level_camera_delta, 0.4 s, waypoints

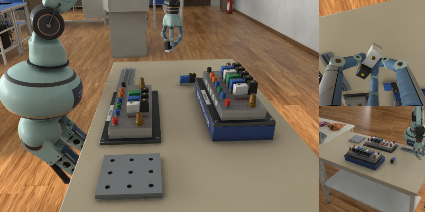R 53 353 1393, -3 100 4, 78 5 -62, 16, tips 0 -23 146, 5 11 140, -6 11 140. Base. Camera 1294, -1 44 90, 100 2 0

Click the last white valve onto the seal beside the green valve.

R473481407499443497485t500529484i483482484m516483485
